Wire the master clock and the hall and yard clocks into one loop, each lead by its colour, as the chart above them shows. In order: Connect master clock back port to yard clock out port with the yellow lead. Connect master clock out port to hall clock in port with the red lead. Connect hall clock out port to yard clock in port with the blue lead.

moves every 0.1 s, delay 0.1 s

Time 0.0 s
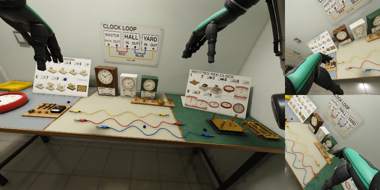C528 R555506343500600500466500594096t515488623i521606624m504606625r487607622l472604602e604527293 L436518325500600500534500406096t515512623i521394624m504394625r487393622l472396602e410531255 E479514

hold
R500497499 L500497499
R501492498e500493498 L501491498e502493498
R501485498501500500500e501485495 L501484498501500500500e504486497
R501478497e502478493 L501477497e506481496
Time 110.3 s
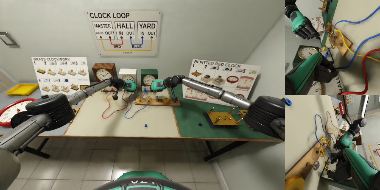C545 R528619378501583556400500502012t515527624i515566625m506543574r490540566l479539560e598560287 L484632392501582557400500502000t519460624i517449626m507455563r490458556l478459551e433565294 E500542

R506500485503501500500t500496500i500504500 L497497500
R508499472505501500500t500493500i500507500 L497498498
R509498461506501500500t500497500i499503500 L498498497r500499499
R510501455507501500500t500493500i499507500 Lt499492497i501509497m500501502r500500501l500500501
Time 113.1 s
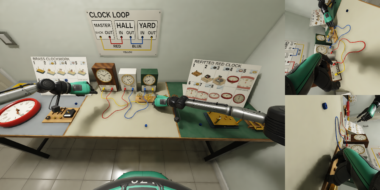C545 R534639365503574567400500504030t515515625i515578625m506543574r490540566l479539560e606561279 L420608357486582556403500475041t515491624i515415625m507457574r490460566l479461560e380542250 E500542

hold
hold
hold
Rt499500499
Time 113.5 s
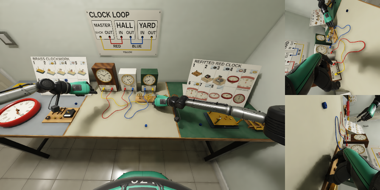C545 R534639365503574567400500505031t515515625i515578625m506543574r490540566l479539560e606561279 L420608357486582556403500475041t515491624i515415625m507457574r490460566l479461560e380542250 E500542

hold
hold
hold
Rt501500500
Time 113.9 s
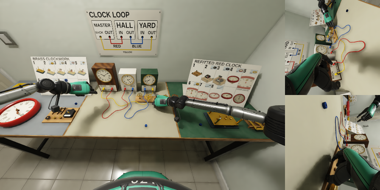C545 R534639365503574567400500504031t515515624i515578625m506543574r490540566l479539560e606561279 L420608357486582556403500475041t515491624i515415625m507457574r490460566l479461560e380542250 E500542

hold
hold
hold
hold
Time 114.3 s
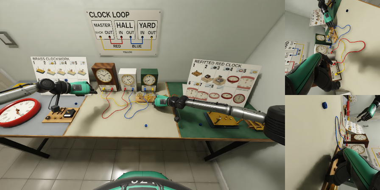C545 R534639365503574567400500504031t515515624i515578625m506543574r490540566l479539560e606561279 L420608357486582556403500475041t515491624i515415625m507457574r490460566l479461560e380542250 E500542

R499495491
R498488483499501500500t499499500i500502500
R503478479499503500500 L500499499
R509468481498506501500t499497500i500503500
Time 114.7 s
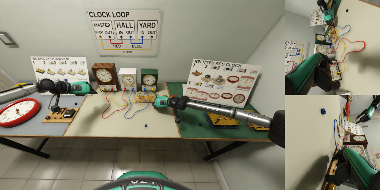C545 R534634359504575566400500506032t515515624i515579625m506543574r490540566l479539560e611563273 L420608357486582556403500475041t515491624i515415625m507457574r490460566l479461560e380542250 E500542

R514460482497509501500t500497500i500503500
R515456483496510501500
R516456483496510500500t500496500i500504500
R515459485496509500500t500498500i500502500
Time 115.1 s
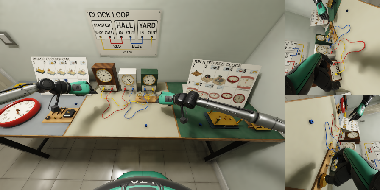C545 R541617352512578562402499519036t515512624i515582625m506543574r490540566l479539560e620558264 L420608357486582556403500475041t515491624i515415625m507457574r490460566l479461560e380542250 E500542

R511467488497508500500t500497500i500503500
R507477492498505500500
R504489496499503500500t500498500
hold
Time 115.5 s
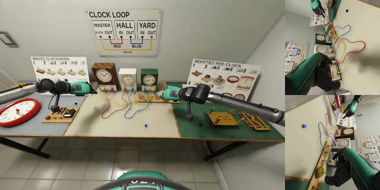C545 R545607348516580558404500528041t515509624i515585625m506543574r490540566l479539560e623554261 L420608357486582556403500475041t515491624i515415625m507457574r490460566l479461560e380542250 E500542

R500500500
hold
hold
hold
